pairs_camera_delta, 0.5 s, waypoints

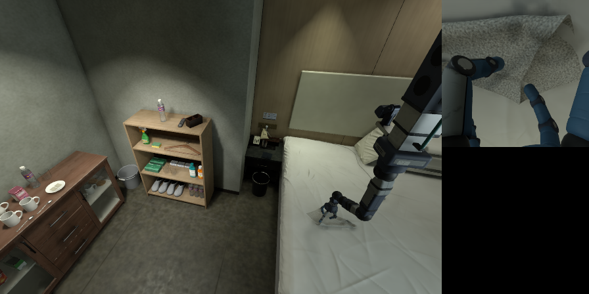R 902 580 1694, 0 81 59, -60 -47 64, 44, tips 0 -31 147, 114 0 130, 0 29 147, -114 0 130. Base. Camera 1529, 0 -80 -60

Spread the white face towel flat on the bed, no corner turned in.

position x=-31 y=+18 z=-39 rotation rx=+0.2 ry=+25.8 rz=+19.0 grip=+1 thumb thumb_x=+0 thumb_y=+0 thumb_z=-1 index index_x=+1 index_y=+0 index_z=-1 middle middle_x=+0 middle_y=+2 middle_z=+0 ring ring_x=+0 ring_y=+0 ring_z=+0
